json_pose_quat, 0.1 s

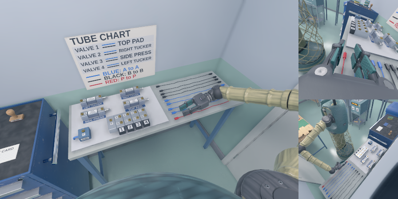R 585 -398 75, -2 93 -36, 100 3 0, 30. Base. Head -18 47. Camera 126 -26 764, 65 -21 -73, -31 -95 0
{"arm": {"position": [0.585, -0.398, 0.075], "rotation": [0.403, -0.576, -0.592, -0.395], "gripper": 0.030}, "base": [0.000, 0.000, 0.000], "head": [-0.314, 0.820]}

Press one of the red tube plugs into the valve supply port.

{}
